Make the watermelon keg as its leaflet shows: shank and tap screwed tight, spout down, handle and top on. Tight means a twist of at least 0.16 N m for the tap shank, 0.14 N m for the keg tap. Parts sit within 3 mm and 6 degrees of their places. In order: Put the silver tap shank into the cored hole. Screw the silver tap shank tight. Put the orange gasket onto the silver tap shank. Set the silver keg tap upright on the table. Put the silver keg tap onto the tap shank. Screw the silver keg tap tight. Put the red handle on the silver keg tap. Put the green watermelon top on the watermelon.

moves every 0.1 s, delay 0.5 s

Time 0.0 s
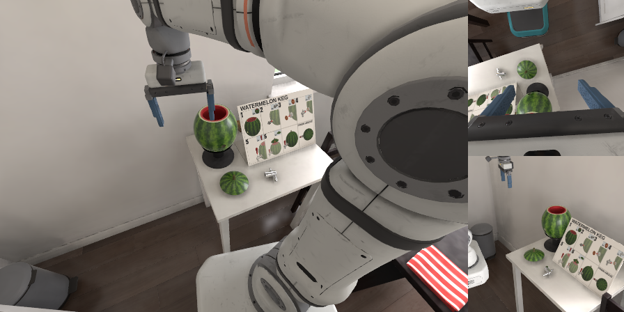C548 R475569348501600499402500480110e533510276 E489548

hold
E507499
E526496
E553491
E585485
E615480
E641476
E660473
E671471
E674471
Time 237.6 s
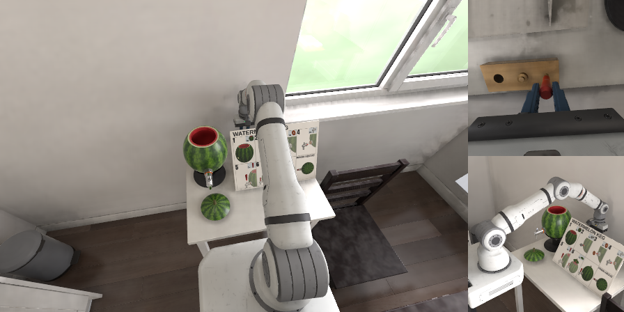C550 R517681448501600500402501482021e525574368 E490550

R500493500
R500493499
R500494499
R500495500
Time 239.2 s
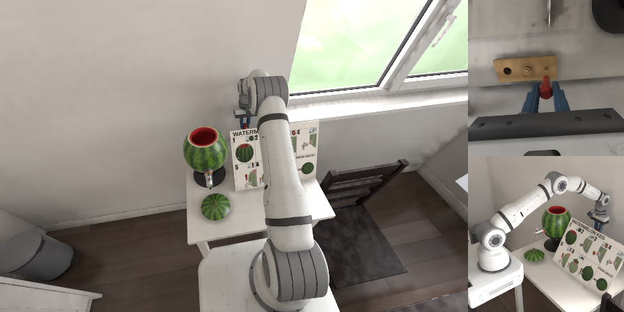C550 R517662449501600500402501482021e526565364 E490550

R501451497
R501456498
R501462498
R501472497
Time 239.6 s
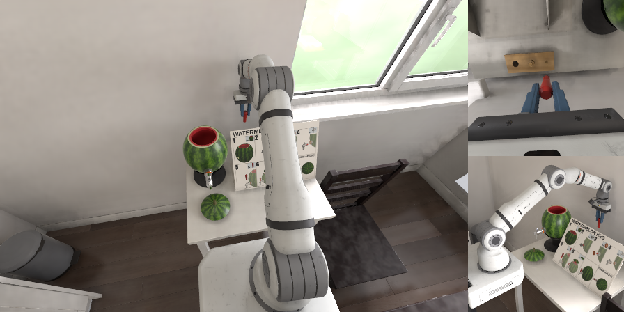C550 R517643449501600500402501482021e526557360 E490550

R500480497
R500489498
hold
R500500500
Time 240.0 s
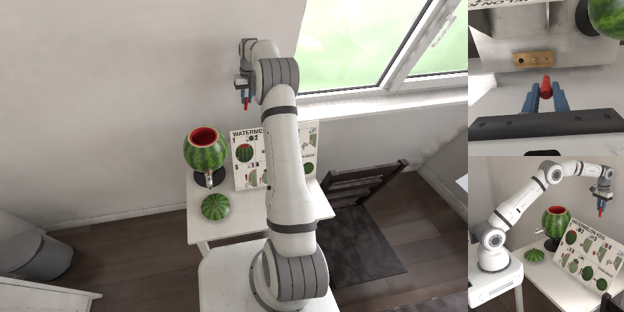C550 R518625448501600500402501482021e527551356 E490550

hold
hold
B497500500
B488500500
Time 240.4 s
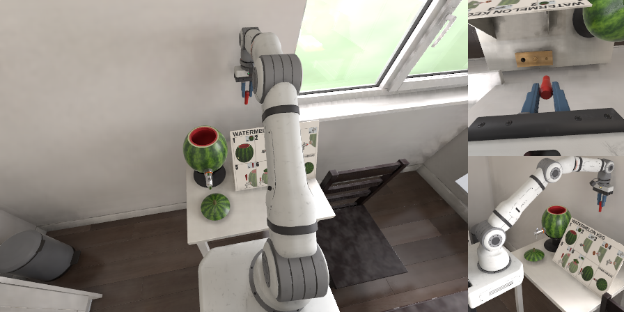C550 R518619447501600499402501482021e527550355 E490550

B475500500
B462500500
B452500500
B446500500
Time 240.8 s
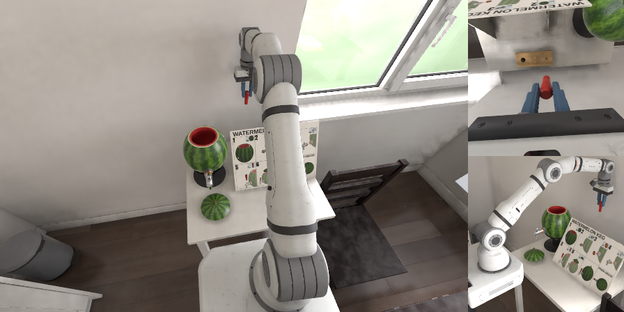C550 R518619447501600499402501482021e527550355 E490550

B445500500
B447500500
B454500500
B464500500
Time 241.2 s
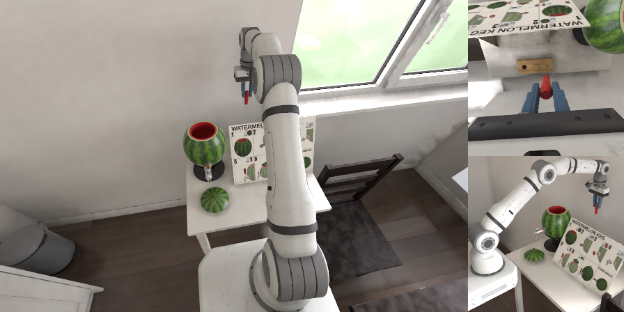C550 R518619447501600499402501482021e527550355 E490550

B477500500
hold
hold
hold
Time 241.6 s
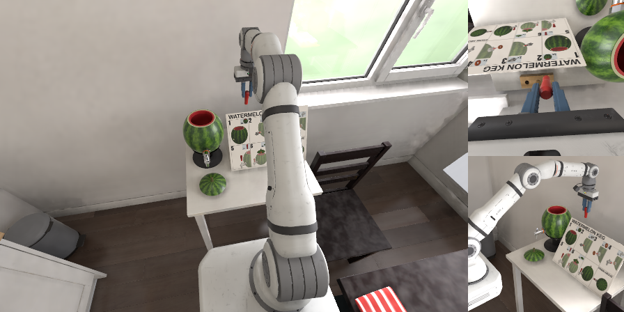C550 R518619447501600500402501482021e526550357 E490550

hold
hold
hold
hold
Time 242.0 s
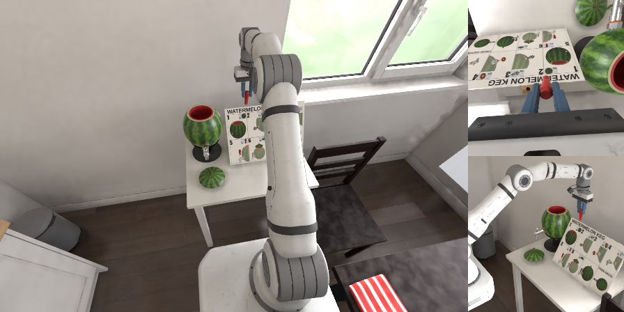C550 R518619447501600499402501482021e527550355 E490550

hold
hold
R494500492
R488501484
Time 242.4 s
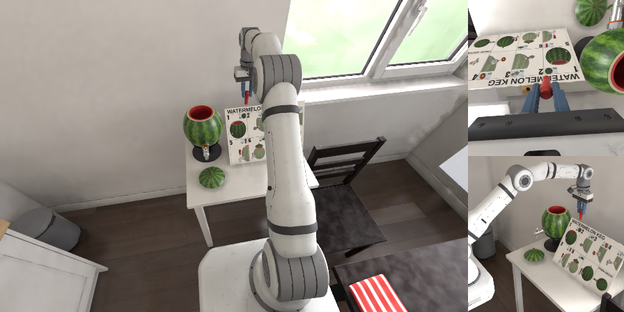C550 R518619447501600499402501482021e527550355 E490550

R479501474
R475502467
R472502463
R472502462
R471502463
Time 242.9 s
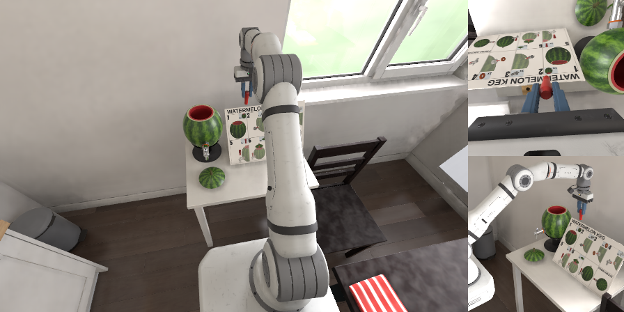C550 R516620445501600499402501482021e526547352 E490550

R470503464
R469505466
R468508468
R469512471
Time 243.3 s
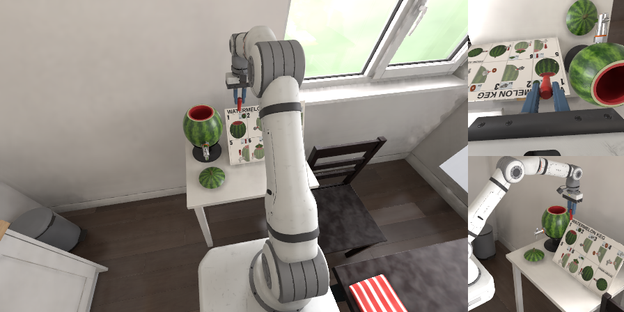C550 R507621432501600500402501482021e522536342 E490550

R469515473
R469519475
R468521478
R471521482
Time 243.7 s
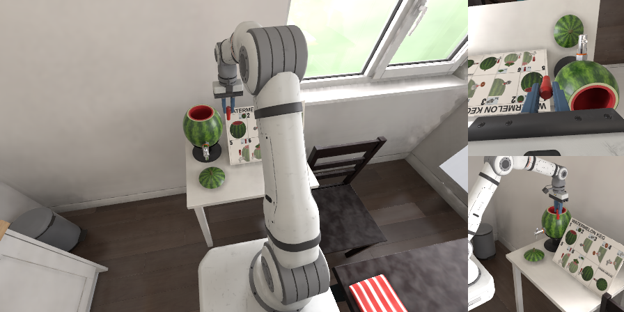C550 R495622418501600500402501482021e517530333 E490550

R475519485
R481515488
R486511491
R493505495
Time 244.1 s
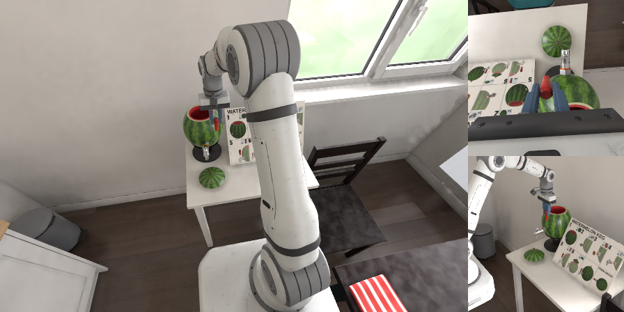C550 R482629407501600500402501482021e512529330 E490550

hold
R500499500
hold
hold
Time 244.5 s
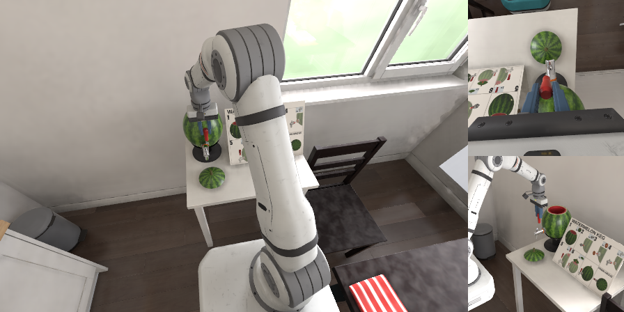C550 R473636402501600499402501482021e508530330 E490550

R500503500
R500506499
R500510499
R500511499
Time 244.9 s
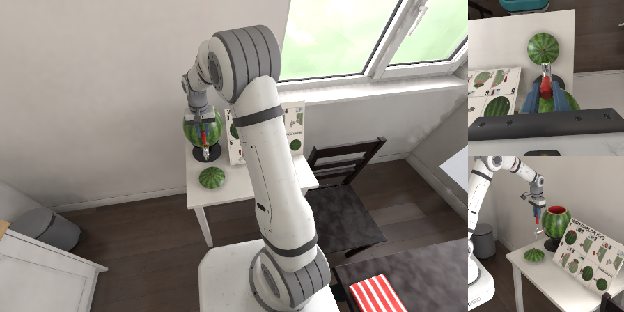C550 R471637401501600499402501482021e507530330 E490550

R501510499
R501507499
hold
hold
hold
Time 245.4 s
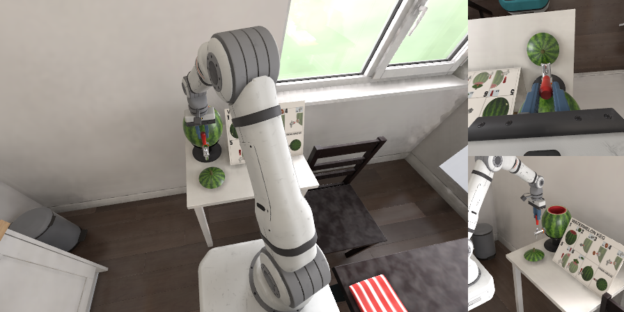C550 R471639401501600499402501482021e507531330 E490550

R500500500
hold
hold
R500501500
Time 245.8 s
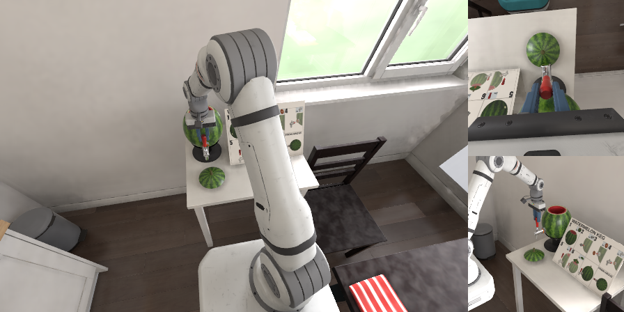C550 R471643400501600499402501482021e506532331 E490550

hold
R500503500
hold
R501502500
R500501500
R500502500
R499502500
